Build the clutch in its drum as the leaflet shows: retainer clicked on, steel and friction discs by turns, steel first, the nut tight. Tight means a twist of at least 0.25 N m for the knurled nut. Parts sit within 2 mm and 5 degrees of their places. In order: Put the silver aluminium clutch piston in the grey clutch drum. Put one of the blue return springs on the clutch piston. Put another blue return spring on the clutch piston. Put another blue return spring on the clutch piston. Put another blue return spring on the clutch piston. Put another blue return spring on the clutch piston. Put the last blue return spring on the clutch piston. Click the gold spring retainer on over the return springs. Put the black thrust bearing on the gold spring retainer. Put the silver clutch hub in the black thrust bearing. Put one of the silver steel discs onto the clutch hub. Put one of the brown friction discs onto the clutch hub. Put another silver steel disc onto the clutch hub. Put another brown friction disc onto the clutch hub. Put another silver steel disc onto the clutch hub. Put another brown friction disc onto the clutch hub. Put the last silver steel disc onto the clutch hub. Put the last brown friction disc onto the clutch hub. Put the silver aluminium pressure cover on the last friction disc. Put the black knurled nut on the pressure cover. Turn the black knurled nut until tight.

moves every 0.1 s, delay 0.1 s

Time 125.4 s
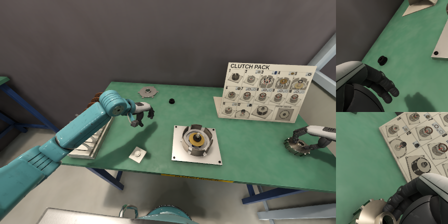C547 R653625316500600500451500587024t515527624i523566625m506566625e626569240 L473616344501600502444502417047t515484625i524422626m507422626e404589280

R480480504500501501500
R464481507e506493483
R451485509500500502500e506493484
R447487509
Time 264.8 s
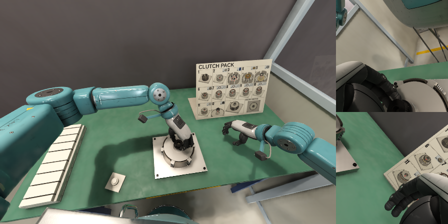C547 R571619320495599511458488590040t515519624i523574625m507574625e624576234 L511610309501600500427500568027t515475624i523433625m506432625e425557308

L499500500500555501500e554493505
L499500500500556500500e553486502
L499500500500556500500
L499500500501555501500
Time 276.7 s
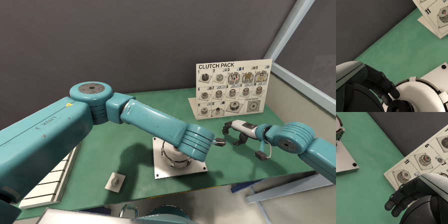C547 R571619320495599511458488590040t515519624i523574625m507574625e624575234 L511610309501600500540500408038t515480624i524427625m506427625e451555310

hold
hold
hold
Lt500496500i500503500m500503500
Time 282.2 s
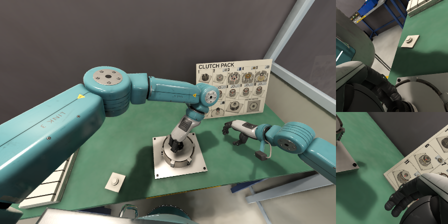C547 R571619320495599511458488590040t515519624i523574625m507574625e625575234 L511610309500600500564500577027t515476624i523435626m506433626e466544307

Le509476497
Le510478496
Lt500489498i500505499m500508497e510480495
L501500500500498500500t500496499i500502499m500503499
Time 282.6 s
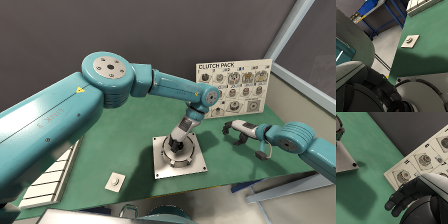C547 R571618320495599511458488590040t515519624i523574625m507574625e625575234 L511610309500600500564500577027t515476624i523435626m506433626e469536306

L501500500500496500500t500501500i500499500m500499500
L500501500500494500500t500501500m500499500e494503502
L500501500500490500500t500502500i499498500m500498500e490507504
L500500500500475500500t500503500i499498500m500497500e475517509
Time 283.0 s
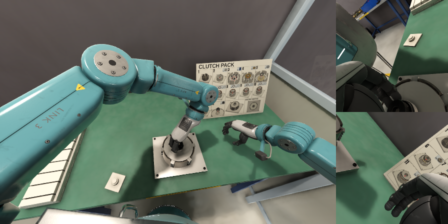C547 R571619320495599511458488590040t515519624i523574625m507574625e625575234 L511610309500600500560500580030t515477624i524433626m506432626e469533306

L500500500500458500500t500505500i500493500m500494500e458527513
L499501500500448500500t500502500i500493500e450524513
L499501500500446500500i501496500m500498500
L501499500500447500500t500499500m500500499
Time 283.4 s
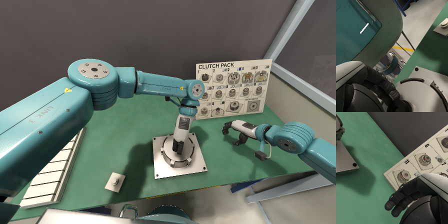C547 R571619320495599511458488590040t515519624i523574625m507574625e625575234 L511611309500600500512500599040t515481624i523427626m506426626e455542310

L501499500500447499500i500501500
L500500500500446499500
L500500500500446499500
L500499499500448500500
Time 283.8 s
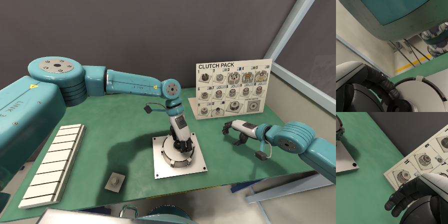C547 R571618320495599511458488590040t515519624i523574625m507574625e625575234 L511611309499600501439499579039t515480624i524426626m506426625e435540312

L501499499500451499500e489452494
L500499500500464499500
L499500500499479499500
L500501500499488500500
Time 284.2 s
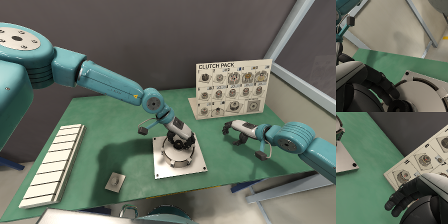C547 R571619320495599511458488590040t515519624i523574625m507574625e625575234 L511610309500600501403500525039t515480624i524426626m506426625e429524310

L500500500500490500500
L500500500500490500500
L500500499500490500500
L500500500500490500500
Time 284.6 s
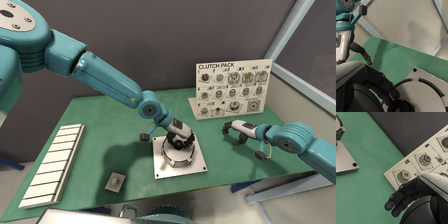C547 R571619320495599511458488590040t515519624i523574625m507574625e625575234 L511611309500600500400500508039t515480624i524426626m506426625e435514308

L500499500500491500500
L500500500500490500500e522483491
L500500500500490500500e513489494
L500500501501487500500e507493496
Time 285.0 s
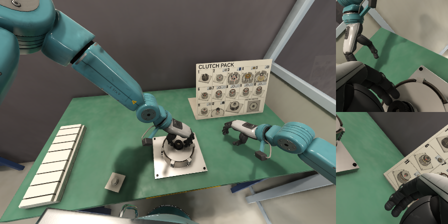C547 R571619320495599511458488590040t515519624i523574625m507574625e624575234 L511610309501600499400501494039t515480624i524426626m506426625e445505304

L500500501500481500500e509494496
L500500500500476501500e514492494
L500500500500473501500e516494494
L500500500500468500500e514497496
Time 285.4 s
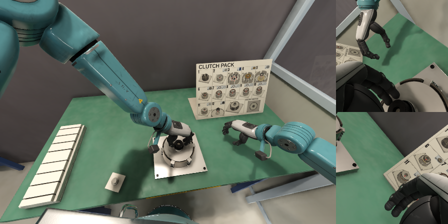C547 R571619320495599511458488590040t515519624i523574625m507574625e625575234 L512610309501600500405500469039t515480624i523426626m506426625e449502302

L500500501500458500500e510507502
L500501500500450500500e505519510
L499501500500447501500e503536516
L499501500500446500500e503551519
